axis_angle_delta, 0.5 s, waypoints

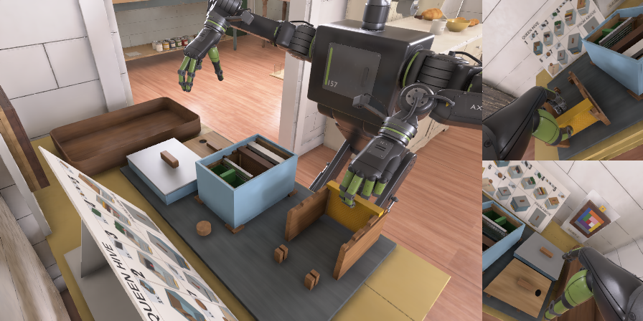R 440 -248 240, 0 0 -100, 100 0 0, 96, tips 15 -12 123, 23 106 124, 6 106 125, -10 40 66, -21 39 60. L 398 238 111, 7 0 -100, -100 0 -7, 30, tips 15 -24 125, 24 -69 125, 7 -69 126, -10 -41 66, -21 -39 59. Base. Camera 909 446 549, -54 -62 -57, -75 66 0

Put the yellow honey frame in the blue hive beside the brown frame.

right position: 0.0 0.0 0.0; thumb: 0.0 0.0 0.0; index: 0.0 0.0 0.0; ring: 0.0 0.0 0.0; little: 0.0 0.0 0.0
left position: 0.0 0.0 -0.2; rotation: -0.30 -0.92 0.25 0.1; gripper: 1.7; thumb: 0.0 -0.7 0.0; index: 0.0 0.5 0.0; middle: 0.0 0.6 0.0; ring: 0.0 0.0 0.0; little: 0.0 0.0 0.0
base: 0.0 0.0 0.0
